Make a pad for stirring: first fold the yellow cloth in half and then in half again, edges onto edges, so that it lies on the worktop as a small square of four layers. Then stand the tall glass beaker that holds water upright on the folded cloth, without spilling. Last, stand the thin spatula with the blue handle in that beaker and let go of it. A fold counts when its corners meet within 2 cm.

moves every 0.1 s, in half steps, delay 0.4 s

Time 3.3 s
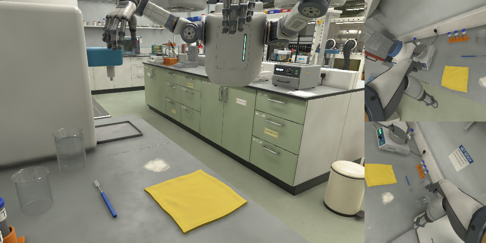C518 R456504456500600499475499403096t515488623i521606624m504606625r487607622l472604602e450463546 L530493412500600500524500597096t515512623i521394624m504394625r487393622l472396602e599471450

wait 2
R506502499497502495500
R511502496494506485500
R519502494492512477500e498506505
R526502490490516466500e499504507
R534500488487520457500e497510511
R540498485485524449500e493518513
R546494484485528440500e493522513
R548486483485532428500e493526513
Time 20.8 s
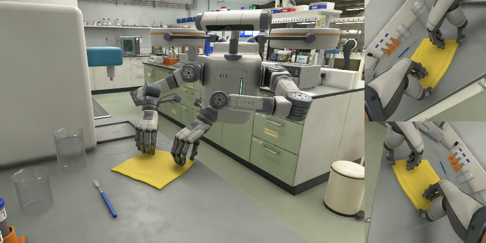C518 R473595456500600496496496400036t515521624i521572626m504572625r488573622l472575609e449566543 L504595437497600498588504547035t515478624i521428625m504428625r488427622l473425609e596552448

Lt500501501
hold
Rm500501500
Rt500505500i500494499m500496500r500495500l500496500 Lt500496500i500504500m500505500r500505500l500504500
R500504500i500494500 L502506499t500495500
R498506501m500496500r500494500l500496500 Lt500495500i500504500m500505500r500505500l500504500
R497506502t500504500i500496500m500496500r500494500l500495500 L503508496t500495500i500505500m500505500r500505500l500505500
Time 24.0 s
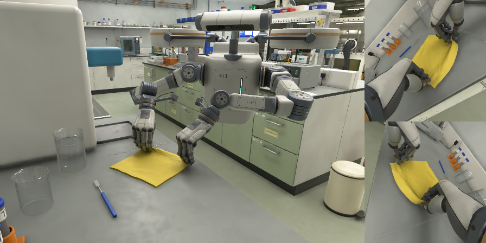C518 R470592456500600498496498400000t514543624i519558626m503556626r487550621l472552610e448565543 L505593434497600498588504547000t513451622i522451625m503452624r487453622l473451610e597551448

R468490456505500502500 L472490458499500503500t502501501i499502499m500500499l500496500
R470502455505500502500 L471504457m501500500
R471514457504500500500 L471516457t503489495i499510496m501503498
R472524458504500500500 L473526460t502491496i499509497m500503499
R472528463503500501500 L476530465499500503500t501497498i499506498m500501499
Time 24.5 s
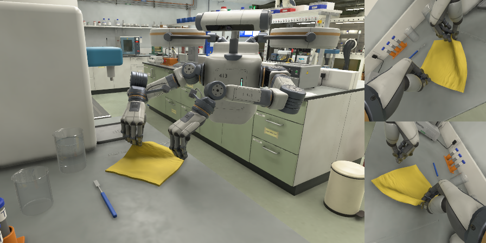C518 R463584446500600502496502400000t514543624i518558625m504556626r487550621l472552610e448564530 L499584424497600498588504547000t513452622i522449626m503451625r488451622l473450610e589546448

R478530469503500501500 L482530471t500503500i499502499m499499500
R485526477503500501500 L486526478498500501500t500504500e475498509
R490516487 L490516487t500502500i500502500
hold
hold
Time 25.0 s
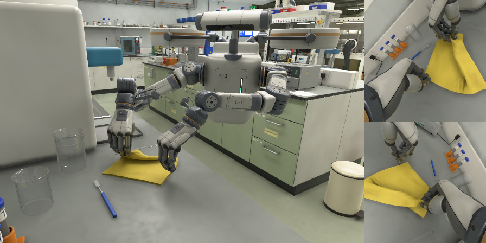C518 R455589435500600507496507400000t515543624i518558625m504556626r487550621l472552610e452565518 L491589414495600498588505547000t514452622i522448626m504450625r487449622l473447610e578547451

hold
R505492518497500499500 L503484505t500502500i500501500
R509484536 L507466512t500508501i501496501m499493502r500495500l499495500e517478490
R513482548496500500500 L513456523t500519502i500485502m498484503r500489500l499486500e529468486
R518486552494500501500 L519456533t500525501i500480500m499482501r500478501l500482500e535474485
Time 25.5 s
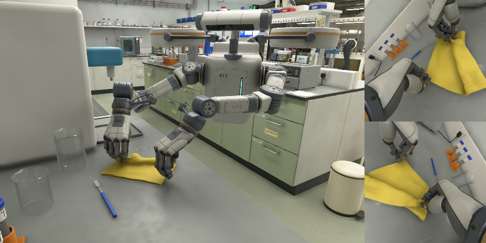C518 R453591433500600508496508400000t515543624i518558625m504556626r487550621l472552610e453566515 L490592411495600497588506547000t514454622i523448626m503450625r487449622l473447610e575547452

R525494553495500498500 L524468546i500481500m500481500r500483500l500487500
R526500552495500498500 L527482556501500497500t500511500i499488499m501490499l501491499
R531506547496500500500 L528494558i499495498m501495499l500495499
R535512542496500500500 L526496559t501501501m501500499
R536516535496500497500 L525498557t501499501l500498500
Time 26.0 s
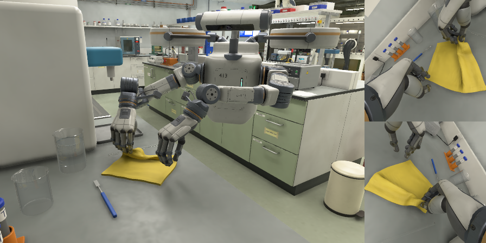C518 R457588444499600503496503400000t515543624i518558625m504556626r487550621l472552610e450565526 L493583417495600497588506547024t514473623i523434628m502434627r487433623l472432610e581542450

R534518529496500497500 L522500552m501500500
R533516523497500499500 L518500540i499500500m501500500
R530514517497500499500 L513500527i499501500m501501500
R517508509 L505500513
R504502503500500500500
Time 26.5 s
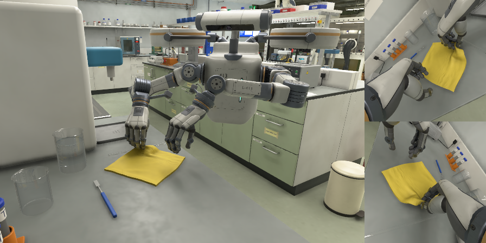C518 R465590454500600499496499400000t515543624i518558625m504556626r487550621l472552610e447562541 L500581432496600497588505547038t514480624i522427626m503427626r487428622l472426609e591541447

hold
hold
hold
hold
L495518503502508499500
L490538508501514497500
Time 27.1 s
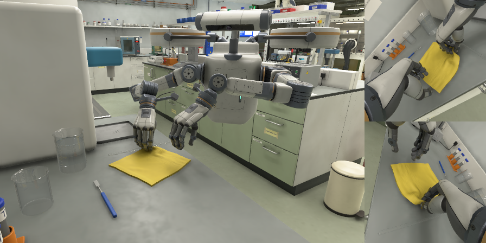C518 R471593458500600496496496400000t515543624i518558625m504556626r487550621l472552610e448561546 L503581438496600498588504547036t514479624i521428626m504428626r487428622l472425609e594541447

L490546506499514498500e497516502
L491546505500510500500
L495542503500506500500
L498534501
L501518502
hold
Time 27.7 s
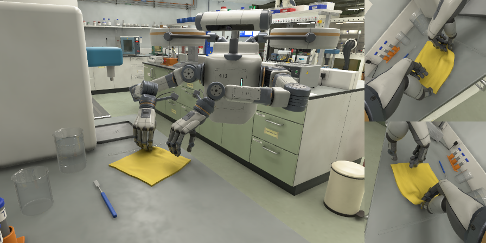C518 R471593458500600497496497400000t515543624i518558625m504556626r487550621l472552610e447561546 L501589439497600498592503539036t514479624i521428626m504428626r487428622l472425609e593544447

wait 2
L499502498
L499504498
L500506500
L500506500
L500506500t501499500
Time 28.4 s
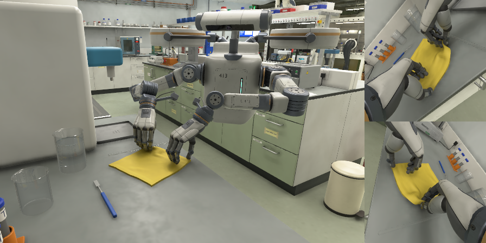C518 R471593458500600497496497400000t515543624i518558625m504556626r487550621l472552610e447561546 L501595440497600498593503538036t514479624i521428626m504428626r487428622l472425609e593548448

hold
R500502500
hold
Lm500499499
Lt500495500i500506500m500506500r500506500l500505500
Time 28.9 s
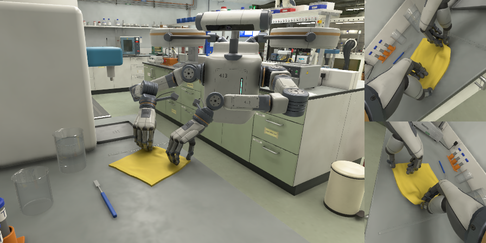C518 R471593458500600497496497400000t515543624i518558625m504556626r487550621l472552610e447561546 L500596439497600498593503538036t515479624i521428626m504428626r487428622l472425609e593548448

L500506500m500505500
Lt500495500i500506500r500506500l500505500
L500508500t500496500i500506500m500505500r500506500l500505500
Lt500496500i500506500m500505500r500506500l500505500
Lt500496500i500506500m500505500r500506500l500505500
Lt501495500i500507500m500505500r500506500l500505500
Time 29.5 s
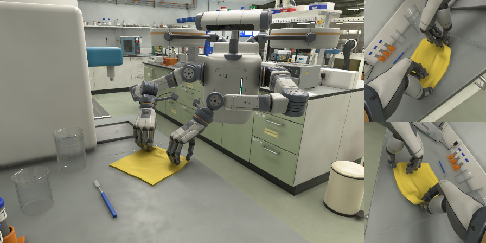C518 R471593458500600496496497400000t515543624i518558625m504556626r487550621l472552610e448562546 L500596439497600498593503538029t515476624i521432626m504432626r487432622l472429609e593548448

Lt501495500i500507500m500505500r500506500l500505500
Lt501495500i500507500m500505500r500506500l500505500
Lt500495500i500507499m500505500r500506499l501505500
Lt500495500i500507499m500505500r500506499l501505500
Lt500495500i500507499m500505500r500506500l500505500
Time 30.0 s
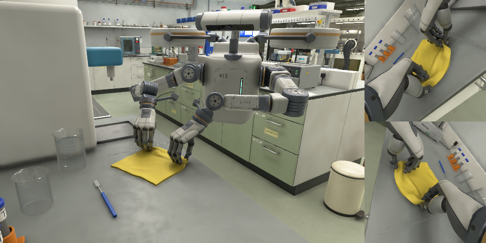C518 R471593458500600496496497400000t515543624i518558625m504556626r487550621l472552610e448562546 L500596439497600498593503538017t514471624i521440626m504438625r487440622l472436609e593548448

L503510501t500495500i500506499m500505500r500505500l500505500
Lt500493500m500505500l500505500
Lt500498499i500503499m500506499l500505500
L502510499t501490497i499507497m500503498l500504500
L502510499t502477491i498514494m500507496
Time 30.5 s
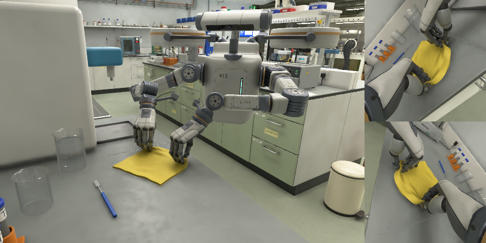C518 R471593458500600497496497400000t515543624i518558625m504556626r487550621l472552610e448562546 L500596439497600498593504538004t515466625i521447626m504445625r487449621l473443609e593548448

L503508501t504465485i497520491m501509495
Lt505462482i497522490m501510495
hold
hold
hold
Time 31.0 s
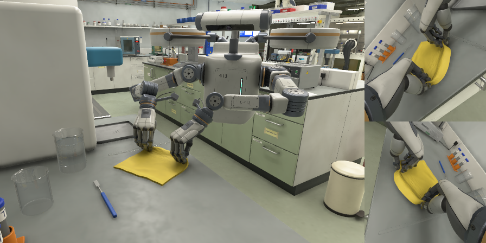C518 R471593458500600496496496400000t515543624i518558625m504556626r487550621l472552610e448562546 L500596439497600498593504538001t515465625i521449626m504449626r487453621l472450609e593548448

R495486491503500501500 L500490491502498499500
R489474481504502500500 L500474479502496499500
R482470471504502500500 L496464468501494502500
R479472466507502501500 L493464463500494500500
R477476463507502501500 L489468456500494500500
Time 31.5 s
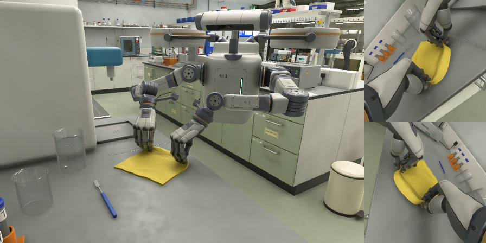C518 R471593458500600497496497400000t515543624i518558625m504556626r487550621l472552610e448562546 L500596439497600498592503538000t515464625i522449626m504450625r487453621l472451609e593548448

R474480462507502501500 L487474452500494500500
R476486470505502502500 L489480456
R480490477504502503500 L494486464499496498500
R486496487 L499494478
R492500498
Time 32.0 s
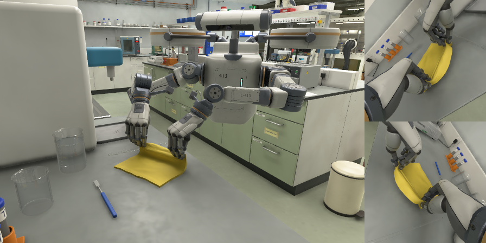C518 R466585449501600502495503400000t515543624i518558625m504556626r487550621l472552610e448563533 L498587430497600499590503543000t515464625i522449626m504450625r487453621l472451609e590544448

hold
hold
R488504491504502500500 L496504481498502501500
R481506478507504501500 L485506469498504501500
R476512470510506501500 L480512463498504501500
R475514471510506501500 L477514463498504501500
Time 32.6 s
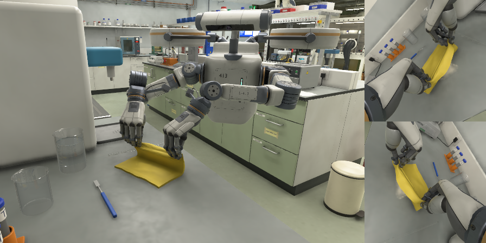C518 R464583445500600505494505400000t515543624i518558625m504556626r487550621l472552610e449564525 L496584425497600500590503544000t515463625i522449626m504450625r487453621l472451609e586542448

R475516471510504501500 L477518463498504501500
R475520472510504501500 L477520467498506501500e459500516
R479522479507504501500 L483522473498504501500e464494513
R485518485505504502500 L489518476497502502500e474498510
R491510491 L496512484498502501500
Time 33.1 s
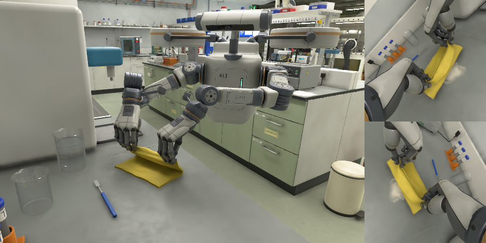C518 R460585439501599511491511401000t515543624i518558625m504556626r487550621l472552610e451564518 L491585418495600499591505542000t516463625i522449626m504450625r487453621l472451609e579544450

hold
hold
hold
R503500510504502500500 L507498505500500496500
R510498517508502498500 L510496513501500493500
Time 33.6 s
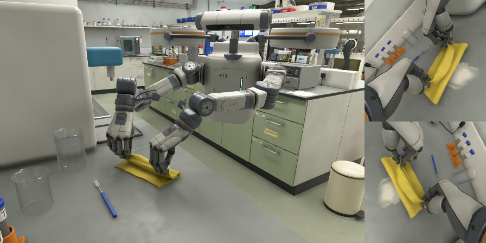C518 R456589434502599517489517402000t515543624i518558625m504556626r487550621l472552610e454563511 L486589412493600498592507538000t516463625i522449626m504450625r487453621l472451609e570544454

R508498514506500499500 L509496509502500495500
R501500506503500501500
hold
R497502502
Rt504532483 Lt504464482
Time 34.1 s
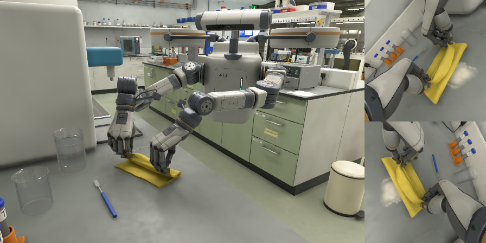C518 R457589435502598519489519402000t515543624i518558625m504556626r487550621l472552610e454563511 L486589413495600499592505538000t516463625i522449626m504450625r487453621l472451609e571543453

Rt503521489i502488495m500494497r500505501l499505500 Lt502474488i497513494m500502497r500495501l499495501
Rt501499498i502501499m500505499r500511501l499511500 Lt500496497i499496500m500490500r500490500l499487501
Rt500483500i502510500m500512499r500515500l500515500 Lt500511499i499485500m500483500r499480500l499481500
Rt499481500i501512500m501513500 Lt501515500i501484500m501486500r500484500l501483499
Rt499481500i501511500m501510500r500509500l501508500 Lt500516501i500482499m501488500r501491500l501490499
Rt500492500i501504500m500504500r500506500l501506500 Lt500507500i500493499m500494500r501494500l501495500
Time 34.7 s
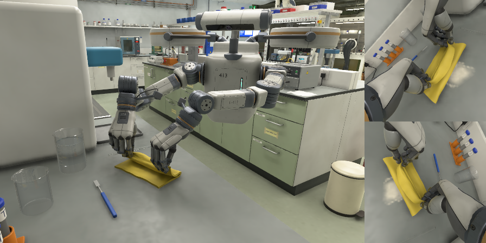C518 R458588436502598521489521403000t515542624i519558625m504556626r487551621l472553610e454563511 L487589414496600500592503538000t515463625i522448626m504450625r487452622l472450609e571543453

Rt500499500 Lt500501500i500499499m500497500
Ri500499500m500499500
hold
Li500501500
hold
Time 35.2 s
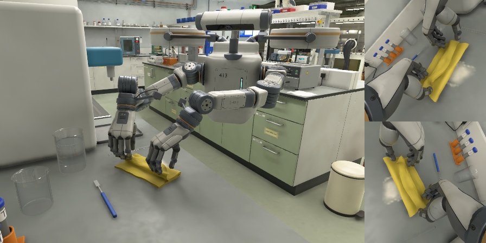C518 R457588436502598521489521403033t515523624i521571625m504570625r487568622l472569610e454563511 L488589414497600500592503538032t515477624i521428626m504431625r488433622l472429609e571543453

hold
hold
hold
L498502501
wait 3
R500492500496500500500 L500492500
R500484500489500501500 L499484498
R500476500482500501500 L498474497498498501500
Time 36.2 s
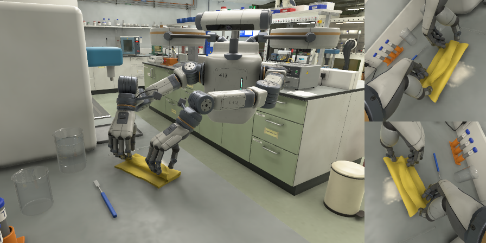C518 R457588436502598521489521403031t515524624i521570625m504569625r487570622l473572610e454563511 L487589414497600500592503538030t515476624i521431625m504430625r488430622l472428610e571543453

R499470498478500501500 L496472497
R499470498479500503500 L496472497500498500500
R499472498480500502500 L496472497500498500500
R497480499485500502500 L499480498
R500486500489500501500 L499486498
R500494500 L499492498
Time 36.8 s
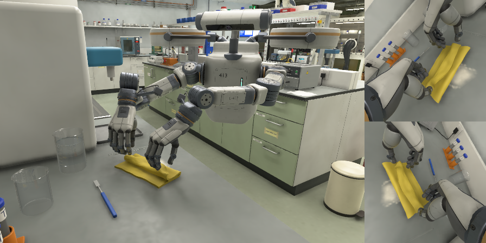C518 R457584436501599511488511401031t515524624i521570625m504569625r487570622l473572610e452563515 L487585413496600499592504539030t515476624i521431625m504430625r488430622l472428610e571541453

hold
hold
R503504501496500500500t500493500i500507500m500507500r500507500l500507500 L498502501497498504500t500507500i500493500m500493500r500494500l500493500
R505506502489502501500t500492500m500508500r500508500l500508500 L497504504494496510500t500508500i500492500m500492500r500492500l500492500
R510510501483504503500 L499506507490496515500
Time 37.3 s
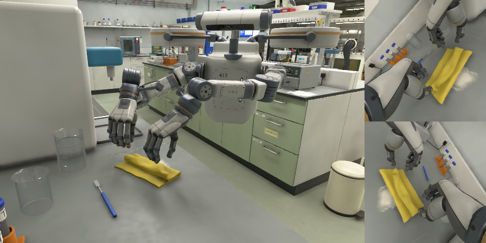C518 R457579435499600496488496401031t515524624i521570625m504569625r487570622l473572610e451563519 L486579413496600499592504540030t515476624i521431625m504430625r488430622l472428610e570538454

R513512502479504503500 L500510509490494519500
R515516503472506504500i500501500 L500512512489494525500e552514482
R517518502470508503500 L498512513488494527500e550516486
R515516503472506504500 L498512513489494525500
R513516502477504504500 L497514511489494522500
